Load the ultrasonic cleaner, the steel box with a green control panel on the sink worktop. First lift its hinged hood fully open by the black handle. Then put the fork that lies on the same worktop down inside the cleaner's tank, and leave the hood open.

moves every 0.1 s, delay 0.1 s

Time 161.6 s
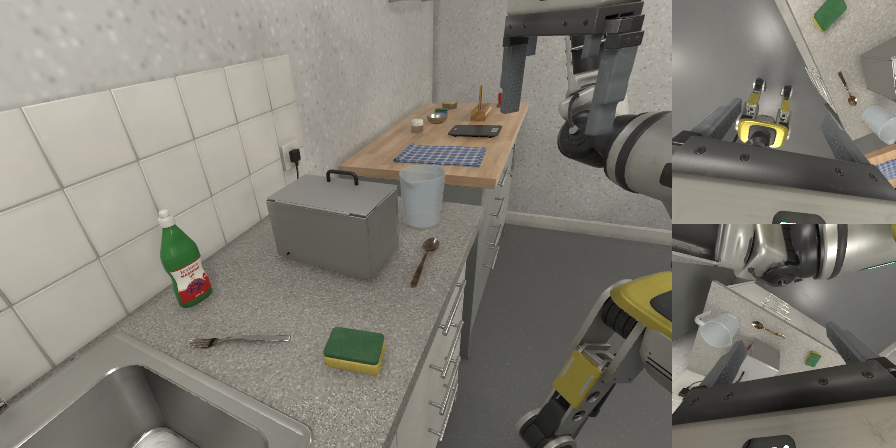C528 R585517409500600500526500403110e622497460 L554526351500600500474500597110e605488303

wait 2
R499500502499502500500
R498500504499505501500
R496499507498508502500
R495499510497511503500
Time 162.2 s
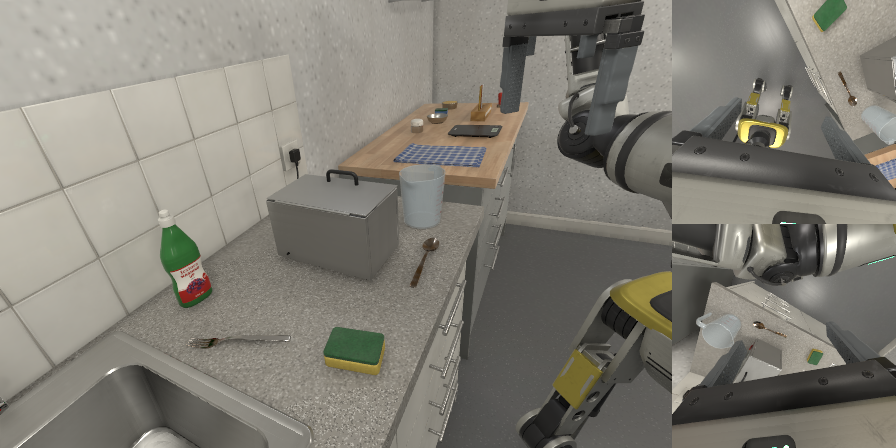C528 R585517410499600499521499402110e623497460 L554526351500600500474500597110e605488303

R494499513495514503500
R493499516494517503500
R492499519494520504500
R491500521493523504500
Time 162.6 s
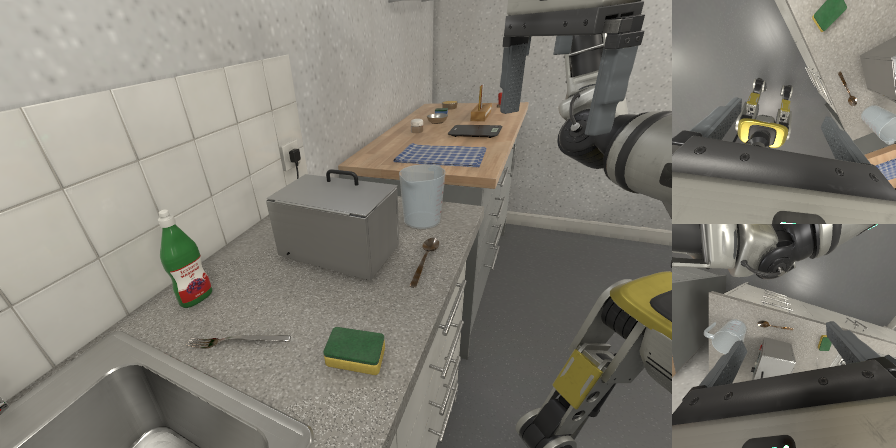C528 R582516415495600493502493400110e625501464 L554526351500600500474500597110e605488303

R490502524491525503500
R489503527490527503500
R489505529489529502500
R488507531487530501500
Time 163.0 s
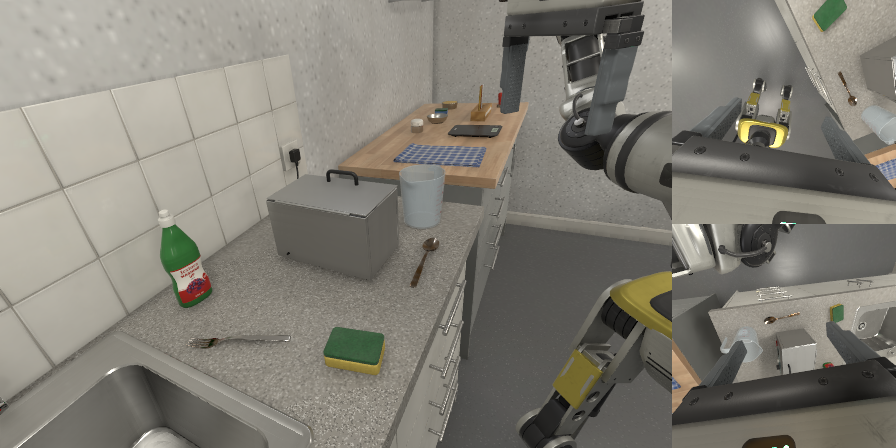C528 R577517427483597482460477411110e629509470 L554526351500600500474500597110e605488303

R487509532486531500500e507527515
R486513533485532498500e504528515
R485516532484532496500e501530515
R483519531484532495500e499531514
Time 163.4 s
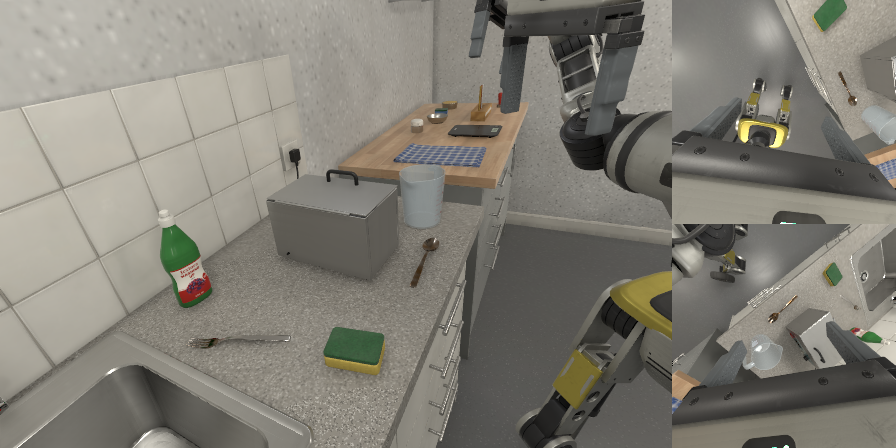C528 R571522442474592470424461448110e632521477 L554525351500600500474500597110e605488303

R481522530483532493500e496532513
R480525527483532492500e493532512
R478527523483531491500e489531511
R476528520484530489500e486531510
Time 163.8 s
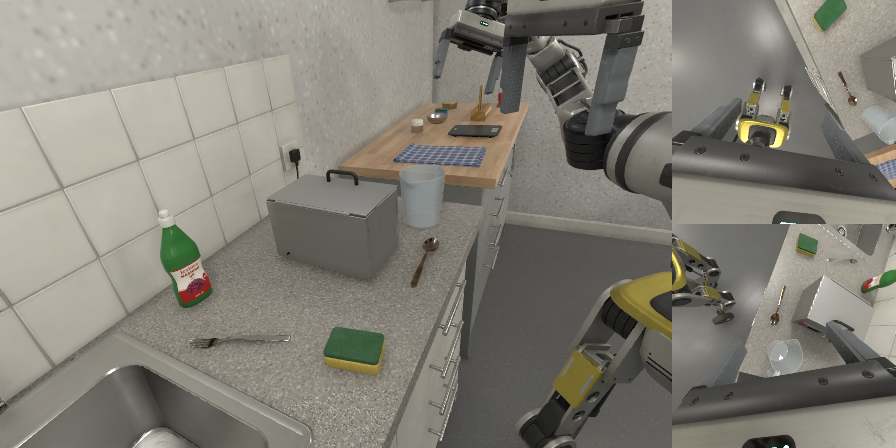C528 R562533454467586461407464501110e631536483 L554525351500600500474500597110e605489303

R474529516484529488500e484528508
R472530511485528487500e483525506
R471529506486527486500e478525506
R470527502488526486500e476522505
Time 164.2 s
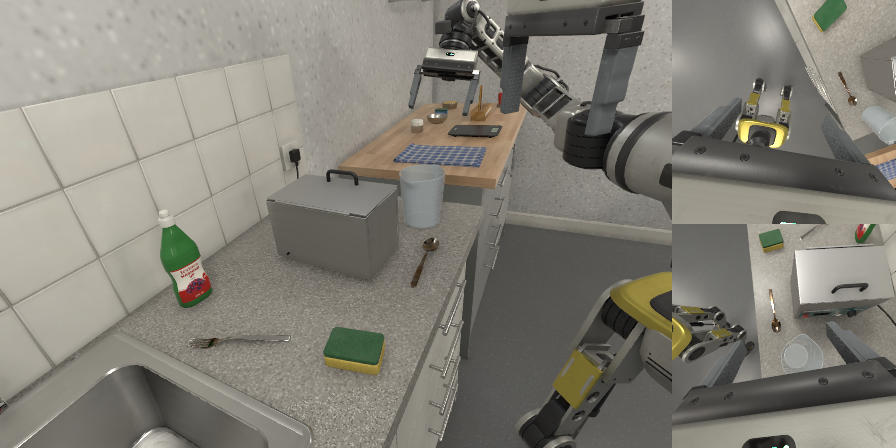C528 R552544460465582456411485543110e624548487 L554526351500600500474500597110e605489303

R469526499490525486500e476518502 Le500500501
R470524497491525486500e475516501 Le499500501
R469520494492524488500e475512500 Le499499500
R470518492494524488500e476507499
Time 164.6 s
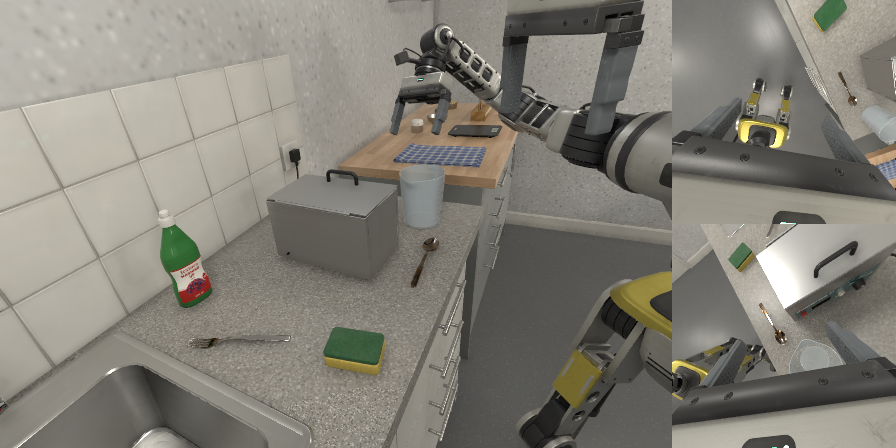C528 R537557460465583456438515577110e612557488 L554525351500600500474500597110e605488303

R472515491496523489500e476504498
R473513492497522490500e477503497
R474510493498522492500e479498497
R476507493499522493500e481497496
